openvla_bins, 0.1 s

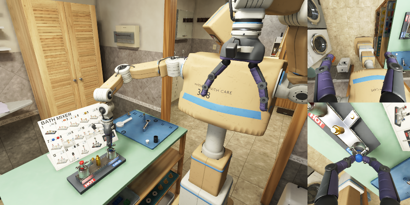R -252 242 981, -1 91 41, -11 -40 91, 14, tips 0 -15 145, 0 15 146. L 202 -12 439, -2 92 39, -78 -26 57, 126, tips 0 75 146, 0 -74 147. Base. Camera 759, 1 -91 -40

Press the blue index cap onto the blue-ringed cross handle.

129 127 128 128 128 128 0 128 121 132 128 138 134 128 128 128 128 128 128 255 128 128 128 128 128 128 128 128 128
